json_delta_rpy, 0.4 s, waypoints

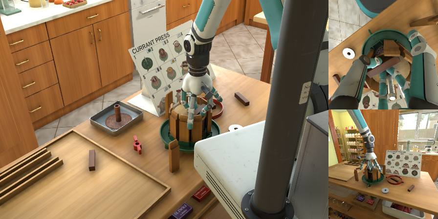R 524 9 151, -1 -2 -100, 87 49 -1, 17, tips 0 -19 147, 89 -29 145, 9 12 146, -9 12 146, -100 -32 140. Base. Camera -372 504 847, 77 -32 -56, -40 -92 -3

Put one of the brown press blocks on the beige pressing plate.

{"arm": {"position": {"x": 0.0, "y": 0.0, "z": 2.0}, "grip": 0.12, "thumb": {"thumb_x": 0.0, "thumb_y": -1.0, "thumb_z": 0.0}, "index": {"index_x": 1.4, "index_y": -0.3, "index_z": -0.5}, "middle": {"middle_x": 0.6, "middle_y": 1.3, "middle_z": 0.3}, "ring": {"ring_x": -0.7, "ring_y": 0.7, "ring_z": 0.3}, "little": {"little_x": -0.4, "little_y": -0.1, "little_z": -0.1}}, "base": {"forward": 1.0, "left": -0.1, "turn_left": 0.0}}
